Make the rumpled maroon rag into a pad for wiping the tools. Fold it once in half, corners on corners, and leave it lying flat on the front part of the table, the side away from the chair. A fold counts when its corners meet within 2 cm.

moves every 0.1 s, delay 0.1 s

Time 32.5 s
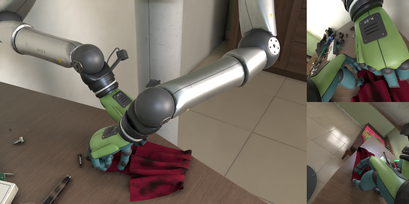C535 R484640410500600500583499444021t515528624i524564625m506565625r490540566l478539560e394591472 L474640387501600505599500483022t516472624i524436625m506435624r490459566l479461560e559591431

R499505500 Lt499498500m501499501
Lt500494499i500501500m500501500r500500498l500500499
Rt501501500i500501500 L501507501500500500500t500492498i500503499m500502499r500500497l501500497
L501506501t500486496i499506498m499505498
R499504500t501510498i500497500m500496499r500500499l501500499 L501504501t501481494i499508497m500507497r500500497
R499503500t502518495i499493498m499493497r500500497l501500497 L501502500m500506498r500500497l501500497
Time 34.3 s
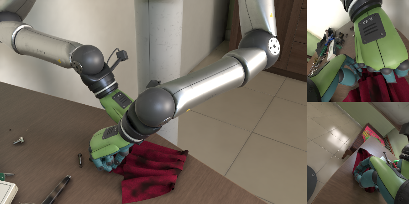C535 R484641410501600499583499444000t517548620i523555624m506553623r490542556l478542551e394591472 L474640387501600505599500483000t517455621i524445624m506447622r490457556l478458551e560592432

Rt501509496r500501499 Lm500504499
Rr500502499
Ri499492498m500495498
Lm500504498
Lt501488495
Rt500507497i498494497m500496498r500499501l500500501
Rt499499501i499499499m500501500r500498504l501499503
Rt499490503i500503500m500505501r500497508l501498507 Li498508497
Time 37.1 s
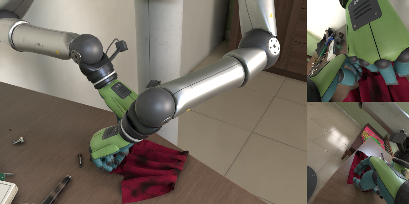C535 R484635410500600500583500444013t515534623i523563625m506562624r490541565l479539558e394590471 L474640387501600505599500483000t517454621i524445624m506448622r490457556l478458551e560592432

R501513500t500494501i500503501m500504501r500499501l500500501
R500513500t500493502m500505501
R500511500t500495501
R500508500
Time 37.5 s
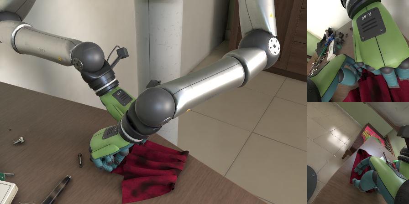C535 R484640410500600500583500444023t515528624i523566626m506566625r490540566l479539559e395591472 L474640387501600505599500483000t517454621i524445624m506448622r490457556l478458551e560592432

R500505500
hold
Rt500503500i501499500m500498500
Rt500507499i500497499m500497499
Rt501513497i500494498m500495498r500500497l500500497
Rt501518495i499492498m500493497l501500497
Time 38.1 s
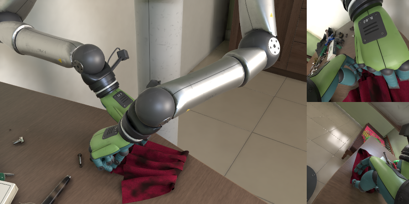C535 R484640410500600500583500444017t515530624i523562625m506563624r490540565l479539559e395592472 L474640387501600505599500483000t517454621i524445624m506448622r490457556l478458551e560592432

Rt502517495i499493498m500493498r500500497
Rt501512496i499494499m500494499r500500497l501501498
Rt501507498i499495499m500496499r500500497l500500498
Rt501507498i499494499m500496499l500500498
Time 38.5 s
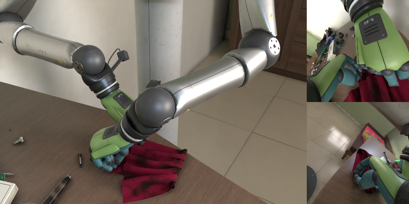C535 R485641410501600499583499444000t516544620i523557624m506556622r490540561l479540555e395592472 L474640387501600505599500483000t517454621i524445624m506448622r490457556l478458551e560592432

Rt501508497i499493498m500496499r500500497l500500498
Rt501509496l500501498
Rt501510496i499492498m499496499r500501497l500501498
Rl500501498
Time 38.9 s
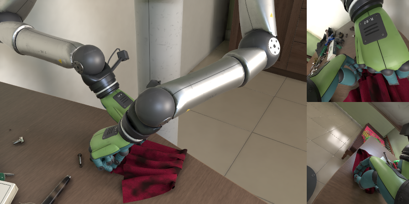C535 R485641410501600499583499444000t516544621i523556624m506555622r491540558l479540553e395592472 L474640387501600505599500483000t517454621i524445624m506448622r490457556l478458551e560592432

hold
Rt501512495i499491497m500496498r499501499l500501499
Rl500501499
Rr499502499
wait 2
R498494502500498500500m500496498 L500493495501498500500
R498483503500495499500r500501500 L500483488503494500500
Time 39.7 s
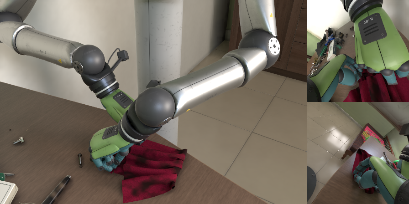C535 R485640410501600499583499445000t516544621i524556624m506554622r490542556l478542551e394591472 L474640387501600506599500484000t517454621i524444624m506448622r490457556l478458551e560591431

R497470502498493498500t501512496 L500471480504490500500i498509497
R496461502498491497500 L502463476505488500500t501493497
R494459501498490497500m500495498 L504459475506488501500
R492458500498489497500t501512495i498490497 L506458475506487501500t499511505i500499501m500496504r500502510l501503509
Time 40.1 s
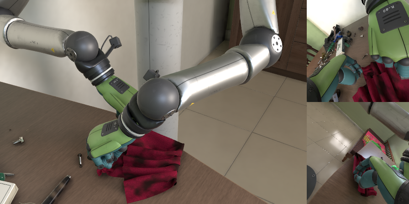C535 R483627411504600497589495454000t516544622i524556625m506554623r490543556l478542551e388585469 L475627378499599512600501498000t516450619i524446624m506450622r490457556l478458551e559586426

R489458498498489497500t501513495 L508458476506486501500t499508505i500503501m500498504
R487458496498490496500m499494498 L510459478506486500500m501499503
R485457493498489496500i498490496 L512458478507486500500t499504502i499503500m500499501
R484458492498489496500t501514494i498489496m499493497 L513459480507487501500t500492497i498506498m500505498r500500499l500499499
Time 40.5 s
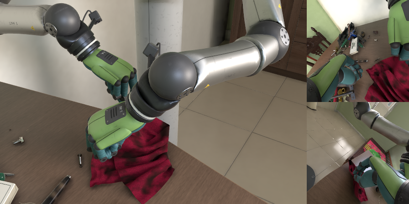C535 R478609410510599494595489470000t516544622i524556625m506554623r490543556l478542551e381575465 L479609368495598521598501519000t516458624i524447626m506448625r490459565l479461559e560580420

R481458489498489496500 L516458480506486501500t501483493i498509496m499509496r500500497l501500497
R480458487498489497500 L517458482506486501500t502479491i498511495m499511495l501500497
R479458484498490497500 L518458484506487501500t502481492r500500497l501500497
R479459481498490496500 L519460487506487500500t502482492i497509496r500500497l501500497
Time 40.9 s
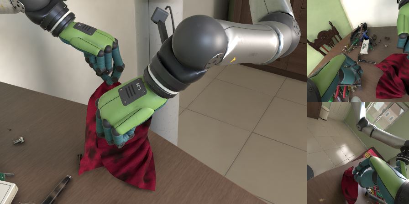C535 R470590405516598493598483486000t516544622i525555625m506553623r490543556l478542551e376565461 L485590361488595528592501539000t515455623i524449625m506450625r490460563l479461557e564573415

R479461479498490496500 L518462490506487500500
R479462477497490497500 L518461492506487501500r500500497l500500498
R482468477498491498500 L516467495505489501500r500499497l500500498
R486474480499493498500 L512474498504492500500l500499498
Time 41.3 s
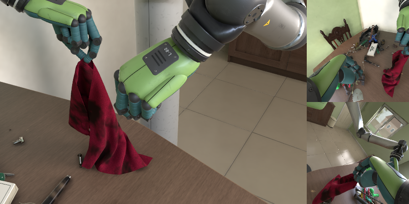C535 R462573396522597492598478501000t516544622i525555625m506553623r490543556l478542551e377560455 L493573357480592533583497556000t515454623i523449625m505451625r490460560l479461554e568568412

R490480484499495498500 L508481499504494500500r500499498
R494487489499497499500 L506486500503496500500r500499498l500499499
R497493494 L503493500501498500500l500499499
R499497497500499500500 L501498500500499500500r499499499
